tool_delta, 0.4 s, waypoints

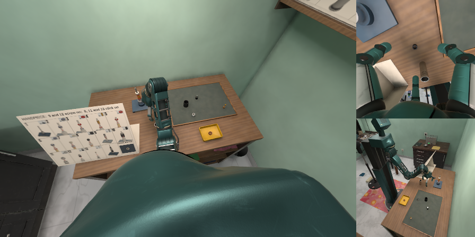R -136 573 405, 0 100 0, 77 0 -63, 111, tips 0 -66 153, 53 31 153, -55 32 153. Base. Camera 1493, 0 86 52, 100 0 0

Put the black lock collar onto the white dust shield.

R499500508500500500470t500512500i484490498m515491500 B500500500
